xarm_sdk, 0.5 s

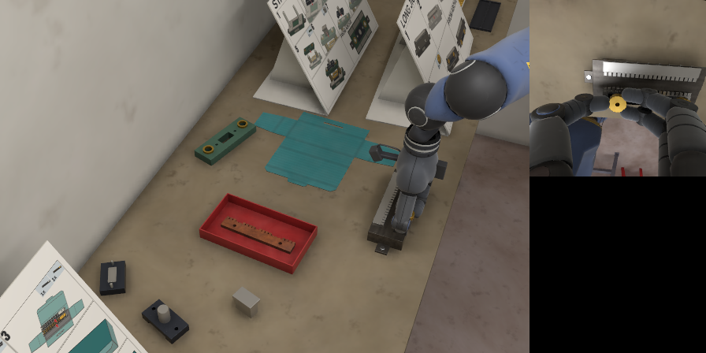R 493 -137 46, 0 1 -100, 35 -94 -1, 15, tips 0 -23 159, 15 15 160, -15 15 160. Base. Camera 86 670 987, 50 -52 -69, -73 -69 -1
arm.set_servo_cartesian([493.2, -137.0, 46.0, -179.6, -0.1, 20.3])
arm.set_gripper_position(86)
arm.move_thumb(0.0, -23.0, 158.6)
arm.move_index(15.2, 15.1, 159.7)
arm.move_middle(-15.2, 14.7, 160.3)
base.move(0.0, 0.0, 0.0)

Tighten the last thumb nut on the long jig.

arm.set_servo_cartesian([493.3, -136.5, 46.0, -180.0, 0.0, -20.3])
arm.set_gripper_position(1)
arm.move_thumb(0.0, -12.1, 153.6)
arm.move_index(15.2, 6.4, 155.7)
arm.move_middle(-15.2, 4.9, 155.3)
base.move(-0.1, 0.1, 0.0)
